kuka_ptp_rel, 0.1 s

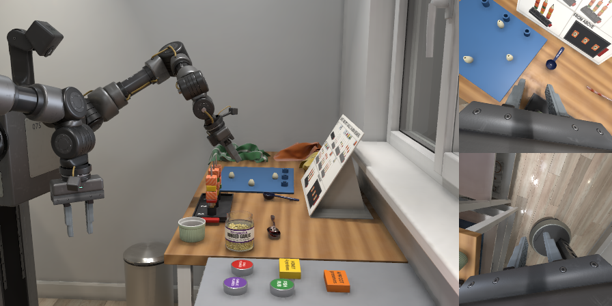R joints 125 41 -115 134 -72 18 45, 400 -268 102, 0 0 -100, -71 -71 0, 32. L joints 131 37 -132 113 -72 -8 13, 576 381 146, 44 30 -85, 57 -82 0, 41. Torso joints 656. Base. Camera 1056 -1172 511, -30 93 -21, 95 31 0

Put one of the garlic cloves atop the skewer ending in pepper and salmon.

R: PTP_REL {A1 0.01, A2 -0.09, A3 0.03, A4 0.02, A5 0.01, A6 0.03, A7 0.11}
L: PTP_REL {A1 -0.95, A2 2.22, A3 -0.91, A4 -1.92, A5 0.41, A6 -1.05, A7 -1.87}
L: GRIP(48.3)
